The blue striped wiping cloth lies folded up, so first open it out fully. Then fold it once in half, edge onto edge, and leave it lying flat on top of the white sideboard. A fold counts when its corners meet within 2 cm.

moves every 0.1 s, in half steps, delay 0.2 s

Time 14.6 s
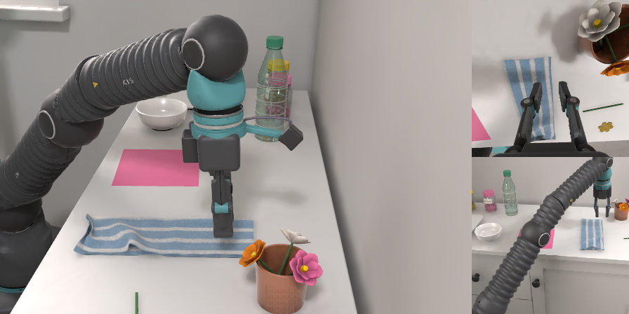C525 R499599406506600496499497400029e433586466

R502528501501500506489
R501512503499500504500
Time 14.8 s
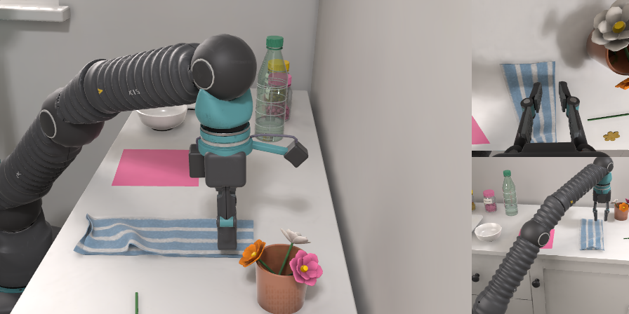C525 R500604407503600499500499400029e433586466

R499502504501500503479
R499500504
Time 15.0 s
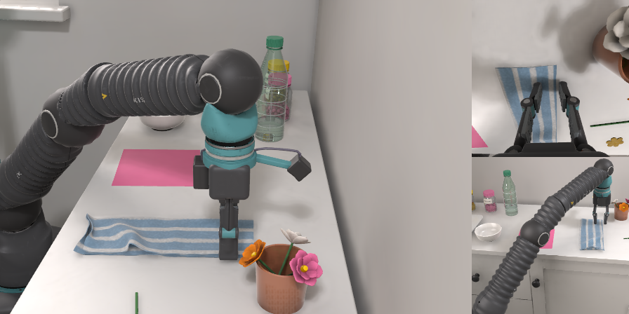C525 R501608407501600500501500400029e433586467

R499500504500500500471
R499500504
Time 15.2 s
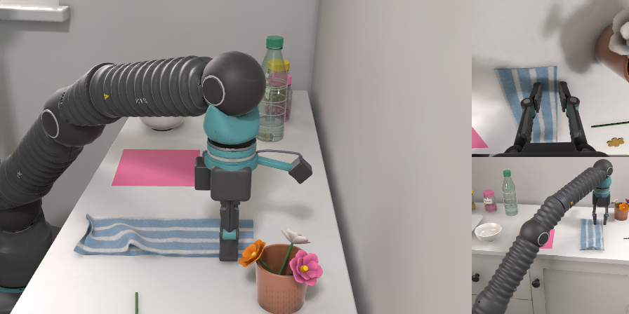C525 R501608408500600500501500400029e434586467

R499500504
R501500506
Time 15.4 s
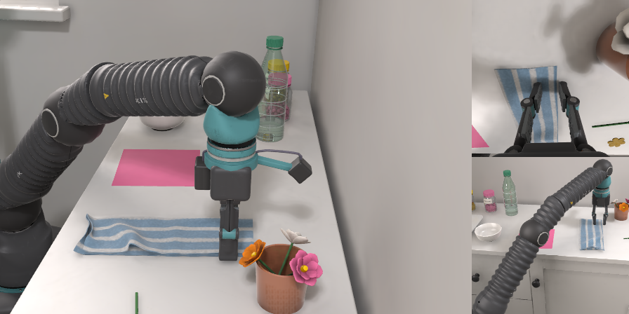C525 R501608408500600500501500400029e433585467

R501500506
R499500504
